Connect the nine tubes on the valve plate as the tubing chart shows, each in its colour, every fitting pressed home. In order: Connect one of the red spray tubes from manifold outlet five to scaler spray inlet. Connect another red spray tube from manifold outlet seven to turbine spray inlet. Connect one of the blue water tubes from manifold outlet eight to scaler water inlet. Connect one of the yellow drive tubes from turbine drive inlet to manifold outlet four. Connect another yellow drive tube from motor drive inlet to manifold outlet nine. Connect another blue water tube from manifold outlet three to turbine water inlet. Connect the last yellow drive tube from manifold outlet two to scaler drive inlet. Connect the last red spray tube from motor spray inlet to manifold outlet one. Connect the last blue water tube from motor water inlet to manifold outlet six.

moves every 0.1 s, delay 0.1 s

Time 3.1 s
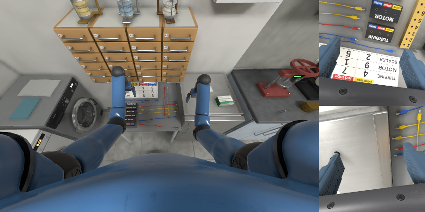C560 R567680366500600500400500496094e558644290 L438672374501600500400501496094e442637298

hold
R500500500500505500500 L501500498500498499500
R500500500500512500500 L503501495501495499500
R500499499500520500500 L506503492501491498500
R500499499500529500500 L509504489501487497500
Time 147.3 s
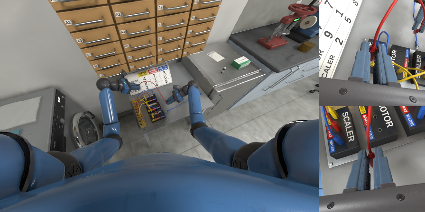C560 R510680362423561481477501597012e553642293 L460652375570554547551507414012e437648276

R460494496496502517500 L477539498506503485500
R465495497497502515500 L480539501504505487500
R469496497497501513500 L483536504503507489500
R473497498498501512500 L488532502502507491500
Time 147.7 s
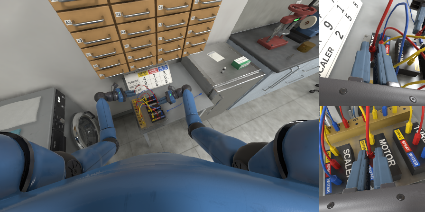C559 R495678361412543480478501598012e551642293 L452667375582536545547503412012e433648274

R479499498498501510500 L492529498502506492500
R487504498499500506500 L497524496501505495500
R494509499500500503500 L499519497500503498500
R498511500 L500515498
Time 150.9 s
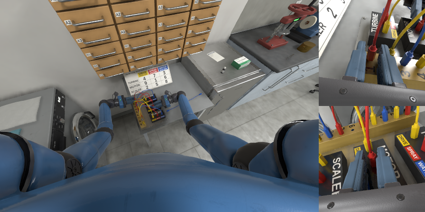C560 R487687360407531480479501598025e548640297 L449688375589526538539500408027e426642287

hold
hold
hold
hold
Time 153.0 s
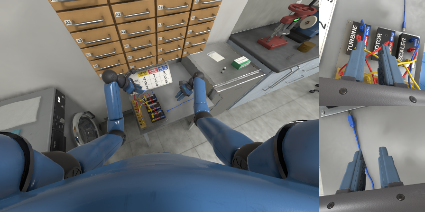C560 R540681374453586479463502593024e559633306 L474648366550583526544502410024e445644285

R539499511507497484500 L539524495492499516500
R538500511507497483500 L536528494493499515500
R536502512507497483500 L533530492493499515500
R535504514507497484500 L530530491492499515500
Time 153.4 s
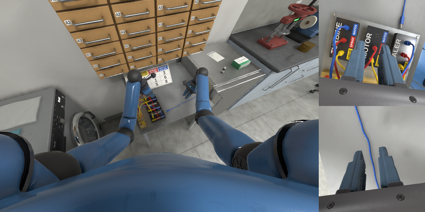C560 R555681378473595486460502592024e560632307 L489658363530594517545502411024e453643287

R535506515508497484500 L529531491492499515500
R536507516508497484500 L529533491492499516500
R536509518508497484500 L529532491492499515500
R536510519509497485500 L528531490492499514500
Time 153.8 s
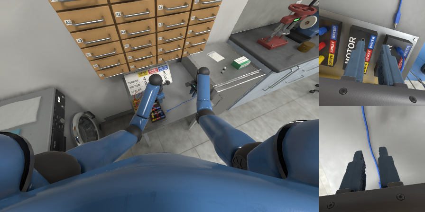C560 R571684385497600497457502590024e561632308 L502673359506600505546502411024e464640288

R534510518509497486500 L526529491492499514500
R531510516508497486500 L524527492493499513500
R526509515507498488500 L520523493495499511500
R522508512506498491500 L516519494495499508500
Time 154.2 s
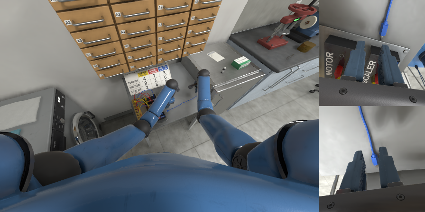C560 R587689393520597510453501588024e562631309 L514687355483598493548502412024e478631294

R517506509505498493500 L513514495496499506500
R512504506504499495500 L509509496498499504500
R505501503502500497500 L505504498499500502500
R501500500501500499500 L501501500
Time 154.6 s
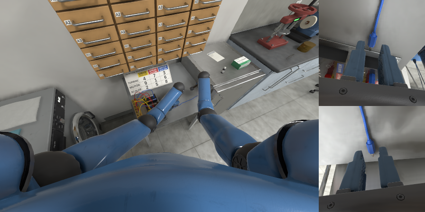C560 R592691396527595515451500587024e563631308 L518691354477597488548501413024e484626297

hold
hold
R500507500 L500507499
R501514499500501499500 L501514500500499501500
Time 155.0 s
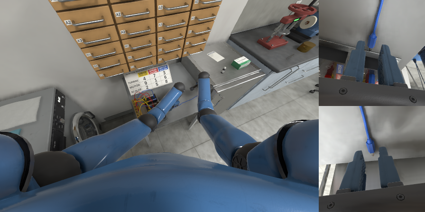C560 R592691396528595516451500587024e563631308 L518692354477597488548501412024e484625298

R500515499 L501515501
R499513499 L500513501
R500510499 L499510500500500500500
R500506500 L499507499
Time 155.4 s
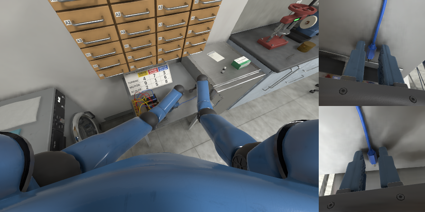C560 R592698396529595515452500588024e562630309 L518698354476596488549501413024e486623299

R500503500
R500502500
hold
R500502500500500500476 L500502500500500500476
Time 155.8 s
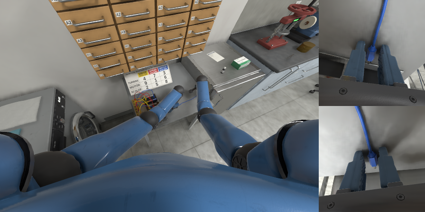C559 R592699396529594516452500588024e563630309 L518699354476596488549501413024e486622301

hold
hold
hold
hold
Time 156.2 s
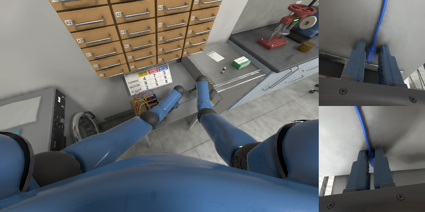C559 R592699396529594516452500588012e563630309 L519699354476596488549501413017e486622301

hold
R500501500 L499501501
R499498500 L499497501
R499493500 L500492501
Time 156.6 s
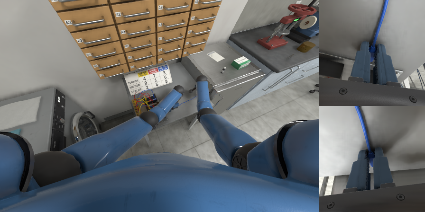C560 R592698396529594516452500588012e562631309 L518699354476596488549501413012e486622300

R499486499 L502487501
R498484498 L502485500
R498490498 L501490500
hold
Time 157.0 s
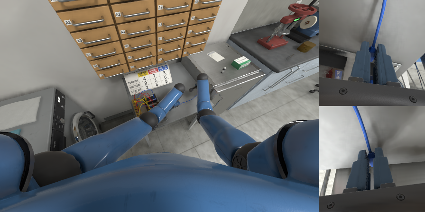C560 R592693396529594516452500588012e562632308 L519694354476596488549501413012e485623299

hold
hold
R494499497498501503500 L496493500501500497500
R486497494497502506500 L492486499503500494500
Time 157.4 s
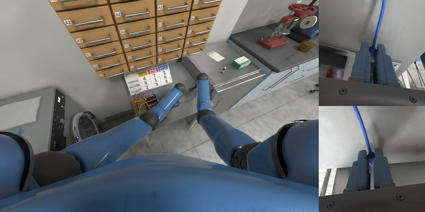C560 R590693395527595514453500588012e562631307 L518693354477597489549501413012e484625298

R477495491496503509500 L486480498506500491500
R471494489494504511500 L482476498507499489500
R467494487493504513500 L478471498508499487500
R464495485493504515500 L476467498508499485500
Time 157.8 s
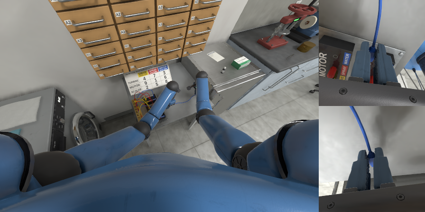C559 R581691392515599507457500590012e561631308 L513684354491600497550502413012e476635291

R462495484493505516500 L476466498509499485500
R462494485493505516500 L476465499509499485500
R461493485493505516500 L475465498509500485500
R460493485493505517500 L475465498510499485500
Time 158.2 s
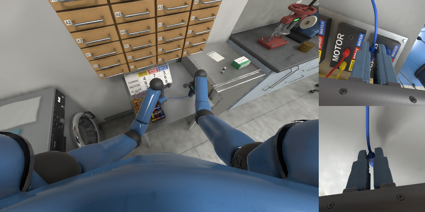C560 R564689385491600497463500593012e560632307 L502668354515598512551502414012e463643283

R459492485493505517500 L474465497509499485500
R459492485494505517500 L473465497509500485500
R460493485495506517500 L472467495509500485500
R462493486495506517500 L471470492509500485500
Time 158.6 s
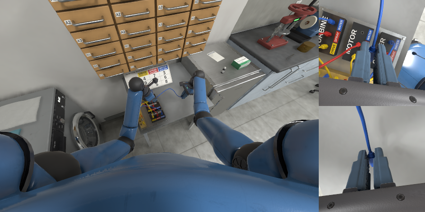C560 R544685378463592489472500596012e558635304 L489652352539588527553503415012e451648275

R462492486495505518500 L469477491508499485500
R462491487495505518500 L467485489508499486500
R463493488496505517500 L467496487509500486500
R463494488496505517500 L467508486509500486500
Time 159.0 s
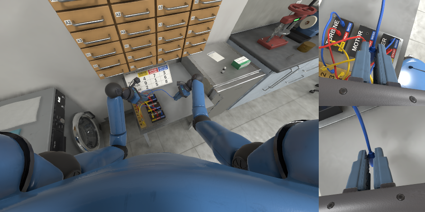C560 R529682373442581487478501598012e557637301 L476645348555575537554502416012e445651268

R464495488497506518500 L469519487508500486500
R465495490497506518500 L472528490508500486500
R467495490497505518500 L477535492509500486500
R468496491498505517500 L482540492509500486500
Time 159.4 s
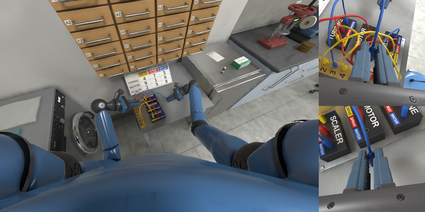C559 R513680368422562489486501599012e555641295 L463654343569556545554501416012e443654250

R470496492499505516500 L487540494508499487500
R473496493499505515500 L492537496507499488500
R477497494499504513500 L499532498506500490500
R480498494499503512500 L505528500506500492500
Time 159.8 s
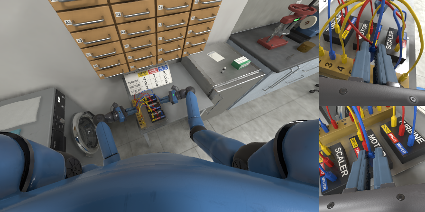C559 R501678365409542494493501600012e553645289 L458671341578535551555500416012e447654240

R486503496500502508500 L508524502504500494500
R493510498500501504500 L509520503502500497500
R497512500500501502500 L507515503
R500510500 L505510502
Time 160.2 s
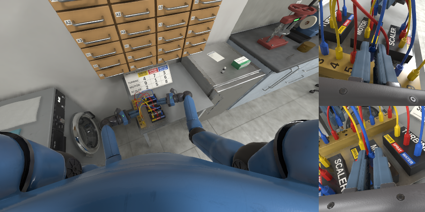C560 R495681363405532496496501600012e552646287 L462681342581526553554500416012e447654240

R501506500 L502505501
hold
L500500500
hold
hold
